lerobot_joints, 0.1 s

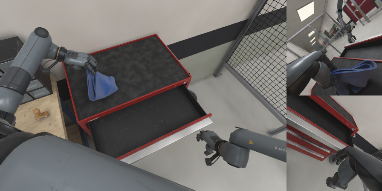R joints 46 63 -95 101 -164 26 -114, 394 -193 901, -7 -6 -100, 86 51 -9, 51, tips 17 13 123, 27 81 125, 6 81 125, -16 82 121. L joints 3 51 11 82 108 -84 -90, 491 419 1108, 24 -31 -92, -22 90 -37, 3, tips 18 -29 124, 24 -50 125, 6 -49 126, -13 -48 121. Torso joints 922. Camera 116 23 1663, 50 18 -84, 34 -94 0
{"right_j1.pos": 46.3, "right_j2.pos": 62.9, "right_j3.pos": -95.4, "right_j4.pos": 101.2, "right_j5.pos": -163.6, "right_j6.pos": 25.8, "right_j7.pos": -114.3, "right_grip.pos": 54, "right_thumb_x.pos": 17.0, "right_thumb_y.pos": 13.0, "right_thumb_z.pos": 123.2, "right_index_x.pos": 26.6, "right_index_y.pos": 80.6, "right_index_z.pos": 124.7, "right_middle_x.pos": 5.6, "right_middle_y.pos": 81.4, "right_middle_z.pos": 124.7, "right_ring_x.pos": -15.7, "right_ring_y.pos": 81.6, "right_ring_z.pos": 121.2, "left_j1.pos": 2.6, "left_j2.pos": 51.1, "left_j3.pos": 10.6, "left_j4.pos": 81.8, "left_j5.pos": 107.6, "left_j6.pos": -84.4, "left_j7.pos": -90.2, "left_grip.pos": 4, "left_thumb_x.pos": 17.6, "left_thumb_y.pos": -29.4, "left_thumb_z.pos": 123.8, "left_index_x.pos": 23.7, "left_index_y.pos": -49.6, "left_index_z.pos": 124.6, "left_middle_x.pos": 5.6, "left_middle_y.pos": -49.1, "left_middle_z.pos": 125.7, "left_ring_x.pos": -12.6, "left_ring_y.pos": -47.9, "left_ring_z.pos": 120.9, "t1.pos": 922.0}

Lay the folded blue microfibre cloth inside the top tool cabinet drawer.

{"right_j1.pos": 46.3, "right_j2.pos": 62.9, "right_j3.pos": -95.4, "right_j4.pos": 101.2, "right_j5.pos": -163.6, "right_j6.pos": 25.8, "right_j7.pos": -114.4, "right_grip.pos": 53, "right_thumb_x.pos": 17.1, "right_thumb_y.pos": 12.8, "right_thumb_z.pos": 123.2, "right_index_x.pos": 27.0, "right_index_y.pos": 80.3, "right_index_z.pos": 124.7, "right_middle_x.pos": 5.6, "right_middle_y.pos": 81.9, "right_middle_z.pos": 124.7, "right_ring_x.pos": -16.1, "right_ring_y.pos": 81.3, "right_ring_z.pos": 121.2, "left_j1.pos": 3.3, "left_j2.pos": 51.8, "left_j3.pos": 11.1, "left_j4.pos": 77.4, "left_j5.pos": 107.4, "left_j6.pos": -86.5, "left_j7.pos": -93.2, "left_grip.pos": 0, "left_thumb_x.pos": 18.8, "left_thumb_y.pos": -53.0, "left_thumb_z.pos": 115.9, "left_index_x.pos": 22.5, "left_index_y.pos": -35.6, "left_index_z.pos": 119.0, "left_middle_x.pos": 5.6, "left_middle_y.pos": -41.0, "left_middle_z.pos": 121.2, "left_ring_x.pos": -12.2, "left_ring_y.pos": -47.9, "left_ring_z.pos": 120.9, "t1.pos": 922.0}
